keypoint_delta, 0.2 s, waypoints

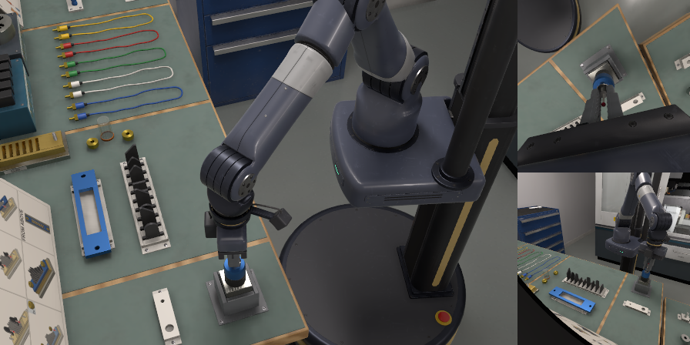R -46 911 607, 0 100 0, 4 0 -100, 12. Base. Camera 1054, 0 75 66, 100 0 0

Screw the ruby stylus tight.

R500500500511500485491499514 B500500500
